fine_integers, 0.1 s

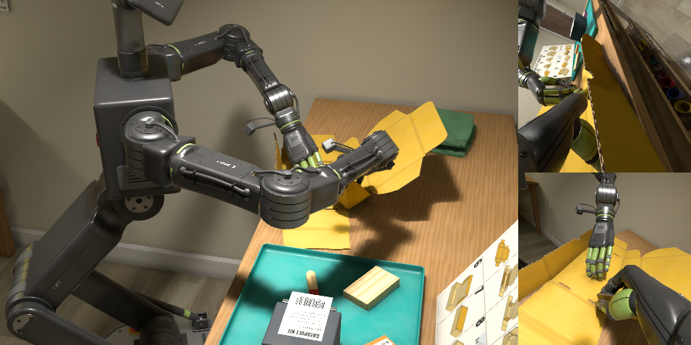R 462 -137 893, -26 9 -96, 13 99 6, 0, tips 15 40 124, 19 52 125, 4 52 125, -13 51 122, -28 51 110. L 440 22 841, 45 -5 -89, 11 99 0, 96, tips 15 36 106, 21 -130 107, 4 -130 108, -13 -130 105, -30 -124 85. Base. Camera 67 -1422 1732, 14 85 -50, 98 -17 -2
46195,-13704,89262,-1736,-28662,-1105,0,1507,4000,12351,1911,5211,12510,446,5213,12476,-1264,5136,12197,-2803,5051,10969,44036,2188,84057,1445,26660,-393,9600,1491,3607,10583,2093,-12991,10701,412,-12988,10813,-1281,-13023,10502,-3031,-12410,8458,0,0,0

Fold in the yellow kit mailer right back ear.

46173,-13346,89191,-2747,-28843,-317,0,1925,6830,10919,1964,3476,11703,443,4443,12095,-1200,4658,11990,-2569,4810,10875,44199,2510,83411,1470,26658,161,9600,1508,3596,10592,2318,-11700,11493,452,-13003,10838,-1275,-13039,10492,-3031,-12503,8326,-2,-3,-1
